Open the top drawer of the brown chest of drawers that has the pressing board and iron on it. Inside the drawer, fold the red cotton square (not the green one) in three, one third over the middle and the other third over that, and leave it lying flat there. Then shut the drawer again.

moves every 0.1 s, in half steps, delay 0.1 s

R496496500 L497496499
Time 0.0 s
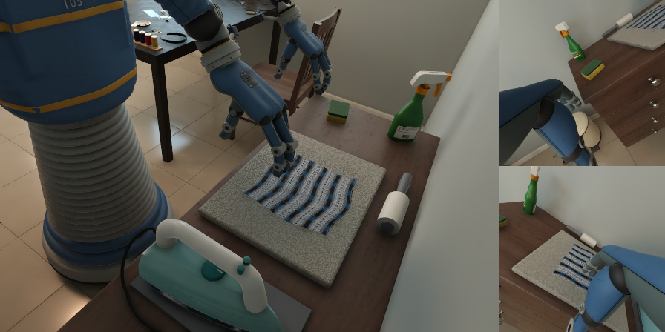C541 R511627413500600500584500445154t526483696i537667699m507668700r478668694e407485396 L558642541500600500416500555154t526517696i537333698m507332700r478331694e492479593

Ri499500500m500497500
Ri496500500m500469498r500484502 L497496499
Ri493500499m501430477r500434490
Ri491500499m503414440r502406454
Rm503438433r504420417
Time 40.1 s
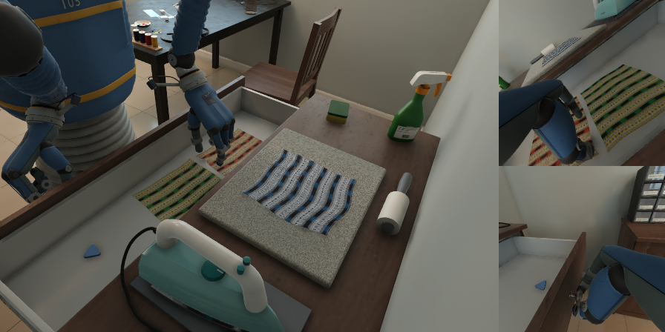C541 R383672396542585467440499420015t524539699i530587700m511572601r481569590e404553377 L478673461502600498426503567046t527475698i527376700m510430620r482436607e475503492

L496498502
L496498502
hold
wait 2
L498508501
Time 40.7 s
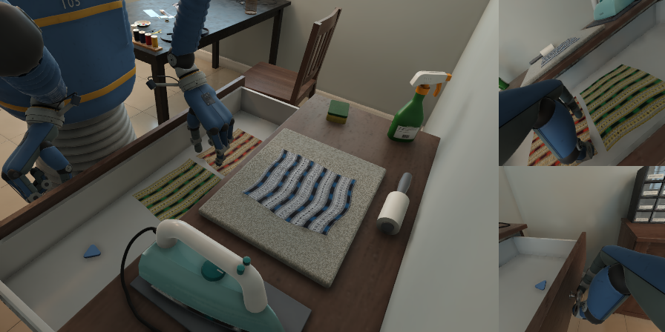C541 R383672396542585467440499420015t524539699i530587700m511572601r481569590e404553377 L477674461502600498426503567046t527475698i527376700m510430620r482436607e475503491

L498520501
L499528503
L499530503
L501520502
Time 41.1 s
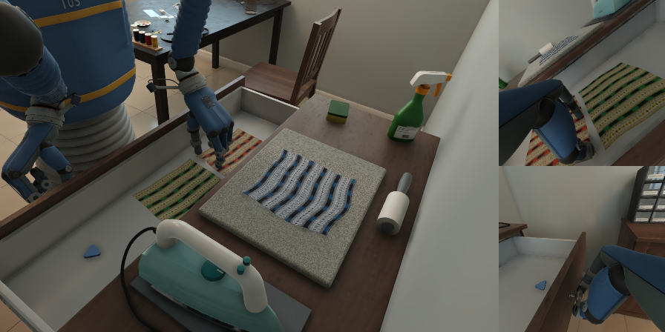C541 R383672396542585467440499420015t524539699i530587700m511572601r481569590e404553377 L477677461502600498426502567046t527475698i527376700m510430620r482436607e476506491

hold
Lt500497500i500502499
Lt500496500
L499506503499500498500t500494500i500505500
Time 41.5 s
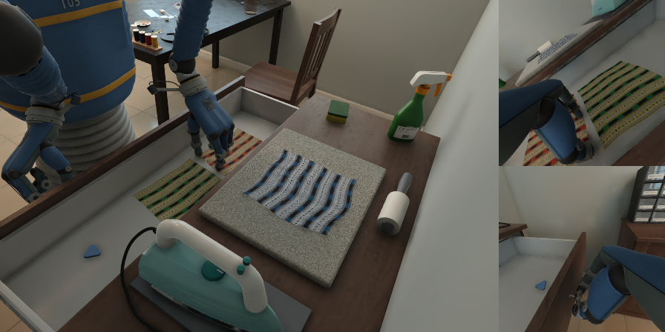C541 R383672396542585467440499420015t524539699i530587700m511572601r481569590e404553377 L477678461501600499426501567046t526475698i527377700m510430620r482436607e476507491

L501506502t500493500i500502500m500500499r500500499
Lt500489499i500507499m500500496r500499496
Lt501483498i501513498m500501495r500500495
Lt501482498i501514498m500501495r500500495
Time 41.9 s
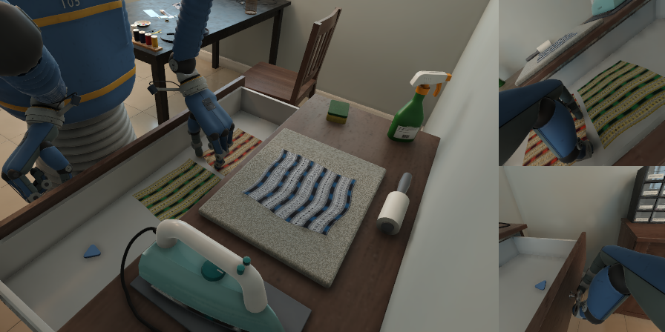C541 R383672396542585467440499420015t524539699i530587700m511572601r481569590e404553377 L477678461500600500426500567039t526470698i527382699m510430617r482435604e476507491

L502504499t501485498i501511499m500500495r500500495
Lt501488499i501508500m501500495r500500495
Lt501494500i500504500m501500495r500499495
L500502500t500508502i499493502m500499509r500500508
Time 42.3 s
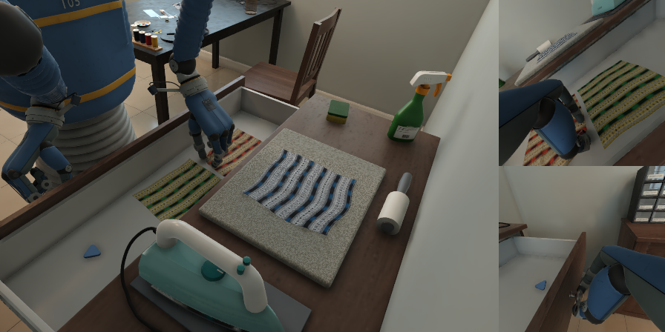C541 R383672396542585467440499420015t524539699i530587700m511572601r481569590e403553377 L477678461501600499426501567014t527453696i529395698m511431610r482435598e476507491

Ri506469486 L500502500t500505502i499496501m499499509r500500509
Lt500502501i500501500m499499503r500500503
Lt500499501m500500495r500500495
Lt500495500i500508499r500500495
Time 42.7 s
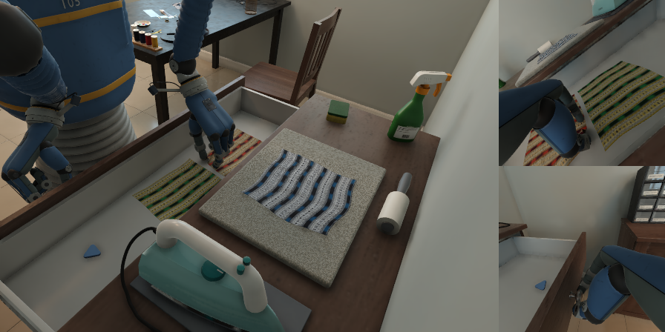C541 R383672396542585467440499420015t524539699i530587700m511572601r481569590e403553377 L478678461501600499426502567017t527454697i528393699m511430616r482435603e476507491

Lt501494499i501507499m500500495r500500495
L500504500t501490498i501509498m500500495r500499496
Lt501493499i501505499m500500495r500499496
L502504499t500493499i500505499m500500495r500499496
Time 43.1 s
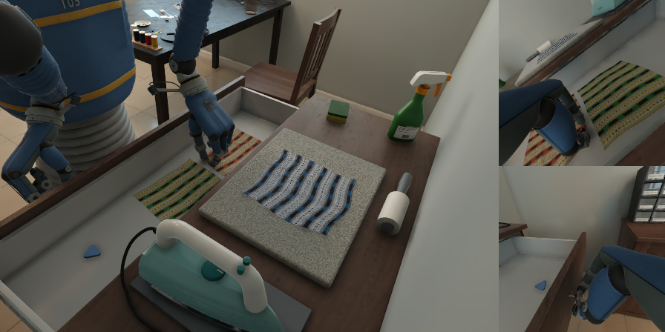C541 R383672396542585467440499420015t524539699i530587700m511572601r481569590e403553377 L477678461501600499426501567005t527447696i529402697m511431608r482434596e476507491

Lt500494499i500505500m500500495r500499496
Lm500499496r500499496
Lt499511503i498491503m500499515r500502513
Lt499508503i498491503
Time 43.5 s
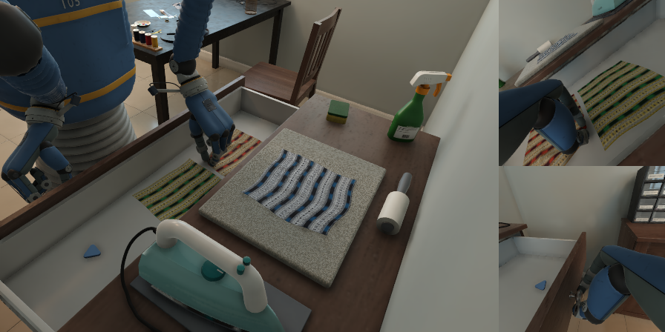C541 R383672396542585467440499420015t524539699i530587700m511572601r481569590e403553377 L478678461501600499426502567000t527442695i530407697m511430603r482433592e476508491

Lt499504502i499495502m500499512r500501510
L497504503t500498500i501504499m500499497r500499497
Li501504499m500501495r500500495
Lt500495499i501507498m500500495r500500495
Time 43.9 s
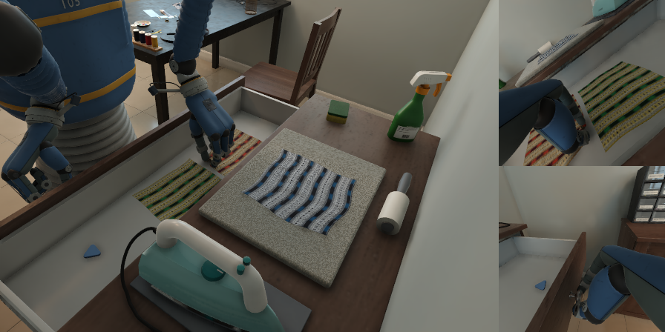C541 R383672396542585467440499420015t524539699i530587700m511572601r481569590e403553377 L478678460501600498426502567003t527445696i529403699m511429615r482435602e476508491

Lt501491498i501508498m500500495r500499495
Lt501491498i501508498m500500495r500499495
L502502499t501492498m500500495r500499496
Lt500495499i500504499m500500495r500499496
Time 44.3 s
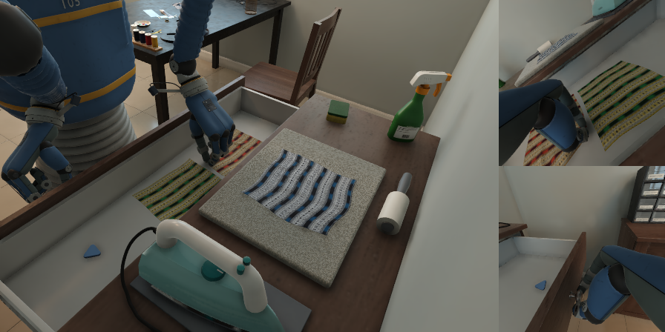C541 R383672396542585467440499420015t524539699i530587700m511572601r481569590e403553377 L478678460501600499426502567000t528437695i531412697m511430609r482434596e476508491

Lm500500495r500499496
Lt500495499i501504499m500500495r500499497
Li501505499m500499496r499498498
Lt500495499m500498497r499498498
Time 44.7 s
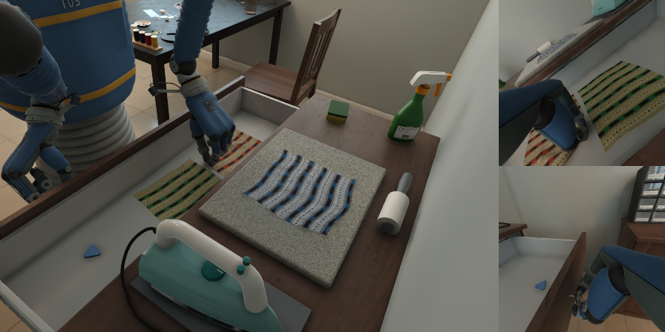C541 R383672396542585467440499420015t524539699i530587700m511572601r481569590e403553377 L478678460501600499426502567000t528437695i531412697m511430603r482433591e476508491

L500498500t500494499
Li500505499
Lt500493498i500506498
L500498500i501507498
Lt500492498
L501496502
Li501507498
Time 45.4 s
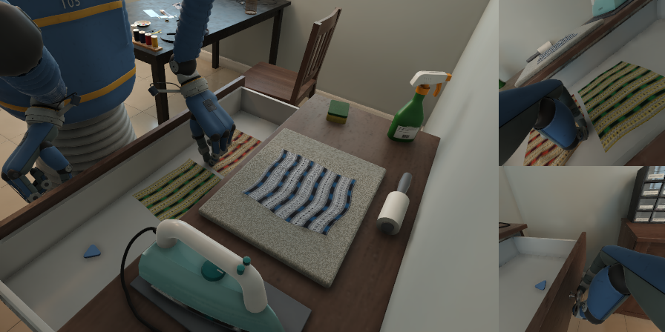C541 R383672396542585467440499420015t524539699i530587700m511572601r481569590e403553377 L478678460501600499426502567000t527436696i531412698m511428601r481431590e476508491

L499496503i501508498
L499494503
Lt500492497
L498494501t501491497i502508497
L498494501
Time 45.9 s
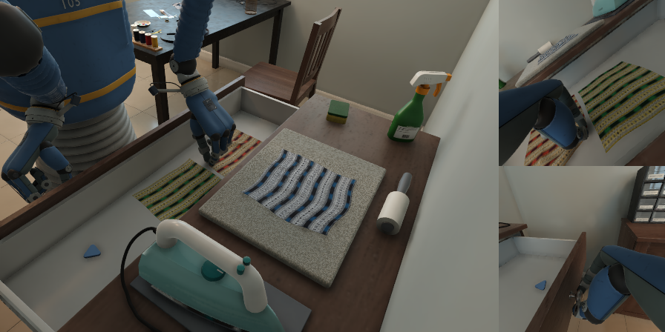C541 R383672396542585467440499420015t524539699i530587700m511572601r481569590e403553377 L478678460502600499426502567000t527436696i530413698m511428601r481431590e476507491

L498492501
L499490503i501508497
L501486502
L502480504
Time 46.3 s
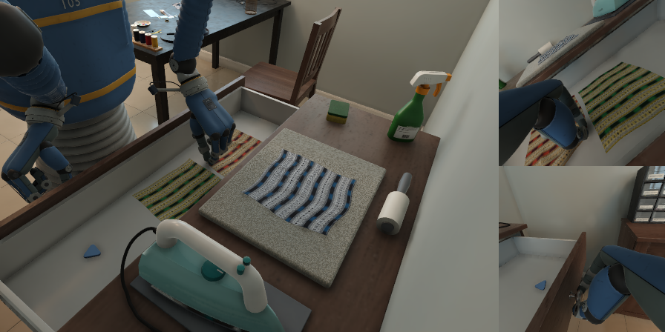C541 R383672396542585467440499420015t524539699i530587700m511572601r481569590e403553377 L478677460502600499426502567000t527436696i531413698m511428601r481431590e476507491

L502474505
L506468508
L508468512
L507476510
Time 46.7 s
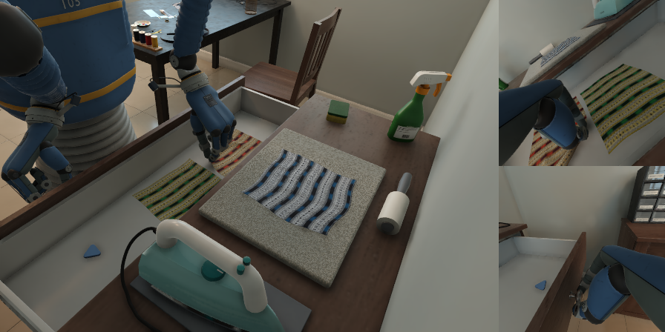C541 R383672396542585467440499420015t524539699i530587700m511572601r481569590e403553377 L479674461502600499426502567000t527436696i531413698m511428601r481431590e475504492

hold
L500492504
hold
hold
hold
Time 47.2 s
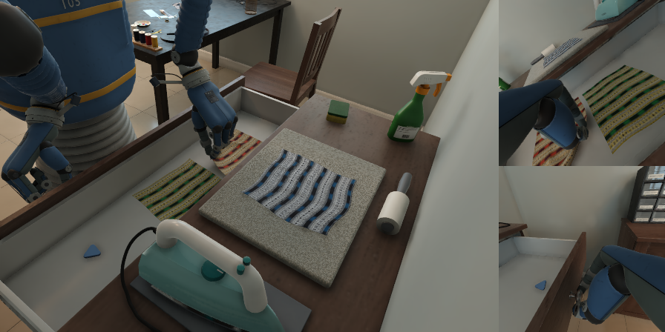C541 R383672396542585467440499420015t524539699i530587700m511572601r481569590e403553377 L480671461502600499426502567000t527436696i531413698m511428601r481431590e476501493

hold
L518496507496500502500
L540494515491500504500
L563492529486500508500
L574492539482500513500
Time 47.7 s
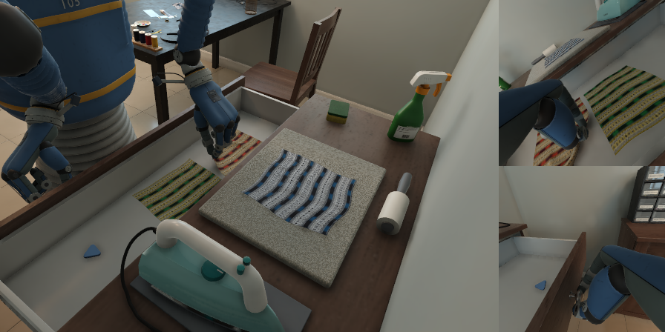C541 R383672396542585468440499420015t524539699i530587700m511572601r481569590e404553377 L482671462501600497426503567000t527436696i531413698m511428601r481431590e477501495

L577494551481500515500
L574496559481500515500
Rt505534491i505471487 L562498564481500515500
Rt504527494i504477491m500500499r500501499 L547502571481498515500
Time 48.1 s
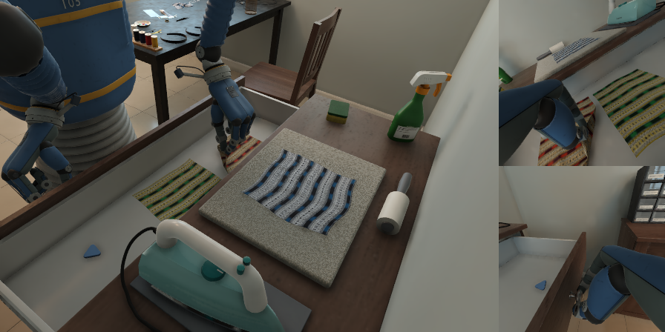C541 R383672396542585467440499420015t524539699i530587700m511572601r481569590e403553377 L493671468494599488426504567000t527436696i531413698m511428601r481431590e491502513

Rt502521496i500483494m500501498r500501498 L525506570482498513500
Rt501524495i495479492m500500499r500501499 L506508567485498511500
R498496501t505527494i502476490m500500501 L490514561488500508500
Rt507530493i505473489r500500501 L481516555492500506500
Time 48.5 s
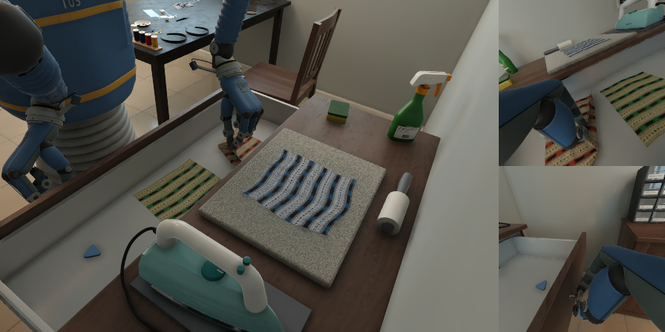C541 R383672396542585467440499420015t523539699i530588700m511573599r481570589e403553377 L497672478487597479426504567000t527436696i531413698m511428601r481431590e501506535

Rt507533492i505470487 L479520542
Rt507532492i504471488 L482520532
Rt505533491i501470486 L486518522
Rt505536490i502467485
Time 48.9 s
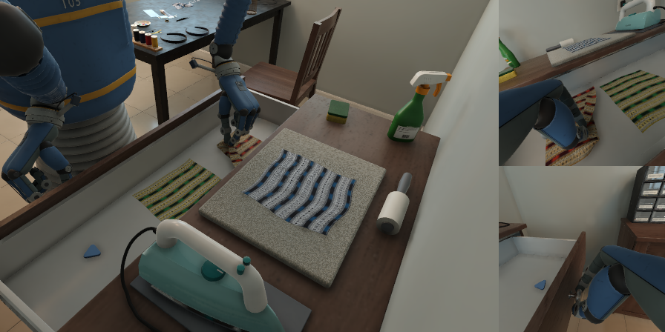C541 R383672396542585467440499420015t525540699i534588700m511572601r481570589e403554377 L494675484485596476426505567000t527436696i531413698m511428601r481431590e505511545

hold
Ri501468485
Rt508532492i505471488
Rt508531492i505472488
Rt508525494i504478491m500500499r500500499
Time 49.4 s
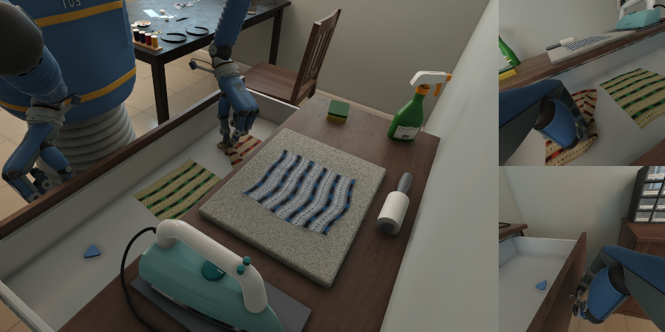C541 R383672396542585467440499420014t523540699i530588700m511573601r481570589e403553377 L494676485485596476426505567000t527436696i531413698m511428601r481431590e505513545

Rt508523495i504479492
Rt508526494i504476490 L497496499
Rt507529493i504473489r500500501 L498496496
Rt508533492i505470487m500500501
Rt508536490i506468485
